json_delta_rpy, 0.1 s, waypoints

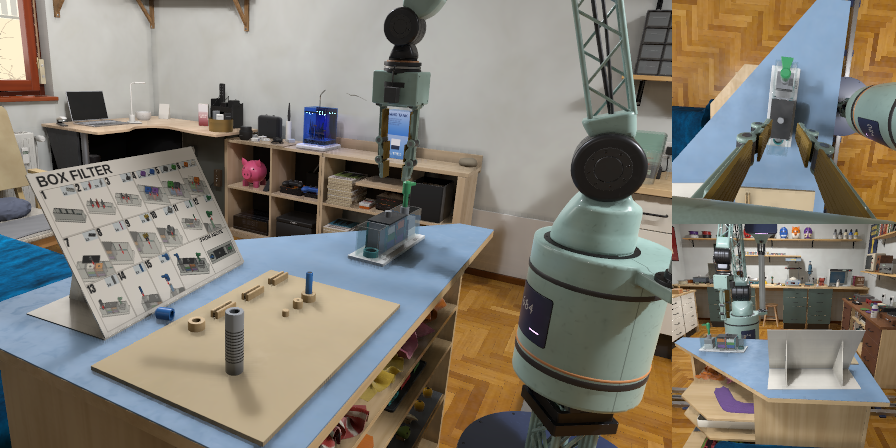R 422 -266 224, -3 -3 -100, -78 63 0, 48. Base. Camera 751 1013 465, -14 -95 -29, -99 13 6

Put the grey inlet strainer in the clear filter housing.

{"arm": {"position": {"x": 49.6, "y": 76.5, "z": -5.2}, "rotation": {"roll": 1.6, "pitch": -0.8, "yaw": -0.4}}, "base": {"forward": 0.2, "left": 0.3, "turn_left": 0.0}}
